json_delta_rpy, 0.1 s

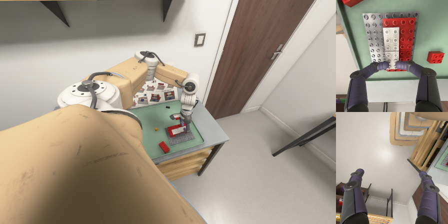R 282 -200 420, 0 0 -100, 0 100 0, 126, tips 0 -74 146, 0 74 147. L 356 360 53, 0 0 -100, 25 97 0, 12, tips 0 15 130, 0 -14 130. Base. Head 58 46. Camera 61 69 613, 37 59 -72, 84 -54 0

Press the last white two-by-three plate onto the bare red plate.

{"left": {"position": {"x": 0.5, "y": 0.0, "z": -1.0}, "grip": 0.04, "thumb": {"thumb_x": 0.0, "thumb_y": -1.1, "thumb_z": 0.0}}}
